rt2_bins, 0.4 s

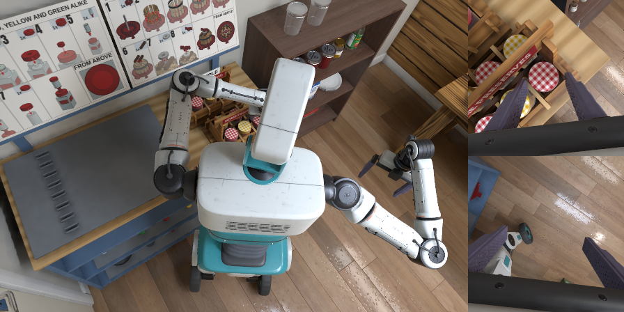R 190 -484 1007, 0 0 -100, -50 -86 0, 128. L 486 -51 953, 39 -1 -92, -2 -100 0, 63. Base. Camera -311 116 2054, 48 -5 -88, 4 -100 8

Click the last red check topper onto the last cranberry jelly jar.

0 128 128 128 128 128 128 0 121 132 131 128 128 147 129 128 128 128
